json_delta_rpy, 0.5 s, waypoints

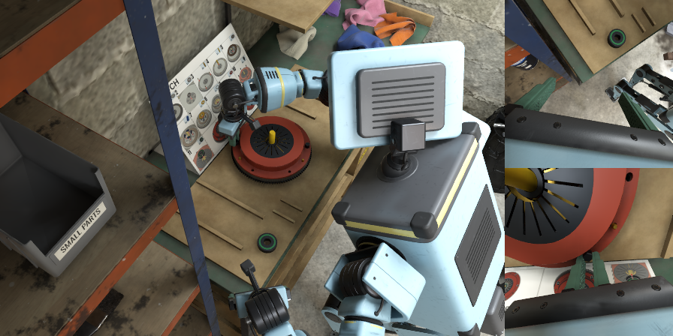R 642 -16 71, 0 0 -100, -17 99 0, 14. L 289 398 154, 33 -35 -88, -72 -70 0, 110. Base. Camera 89 724 1237, 31 -48 -82, -84 -55 0

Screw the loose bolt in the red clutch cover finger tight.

{"right": {"position": {"x": -0.9, "y": -1.5, "z": 0.0}, "rotation": {"roll": 0.0, "pitch": 0.0, "yaw": -9.4}, "grip": 0.26}, "left": {"position": {"x": -0.2, "y": -0.1, "z": 0.1}}}
